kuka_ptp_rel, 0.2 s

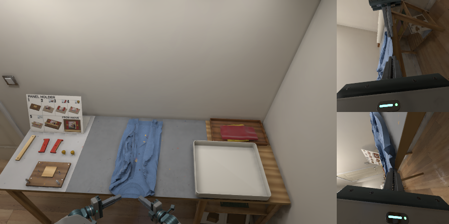R joints 1 40 -41 118 -143 15 -79, 499 -68 10, 62 74 -27, -40 0 -92, 3. L joints 3 42 -43 117 -143 14 -77, 499 68 11, 61 -75 -27, -40 0 -91, 3. Torso joints 737. Base. Camera -80 -245 1349, 71 2 -70, 5 -100 2

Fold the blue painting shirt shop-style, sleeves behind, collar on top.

R: PTP_REL {A1 -0.65, A2 -0.02, A3 0.81, A4 1.20, A5 -0.41, A6 0.96, A7 0.30}
R: GRIP(4.9)
L: PTP_REL {A1 -0.50, A2 0.04, A3 0.87, A4 1.25, A5 -0.28, A6 1.10, A7 0.34}
L: GRIP(5.2)
